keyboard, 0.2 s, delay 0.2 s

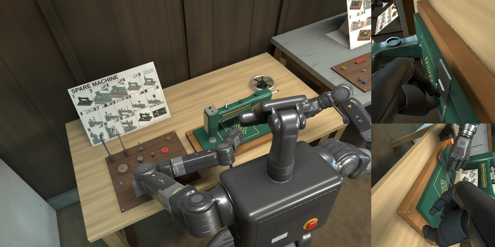R 414 928 815, -21 86 46, -91 -1 -41, 10, tips 15 29 124, 15 64 125, 6 43 75, -10 40 66, -22 39 59. L 111 982 775, -34 57 75, -91 0 -41, 0, tips 12 -40 125, 17 -50 125, 6 -43 74, -10 -40 66, -21 -39 59. Base. Camera 1036, -6 75 66, 100 8 0

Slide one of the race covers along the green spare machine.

L> d5 r2 s11
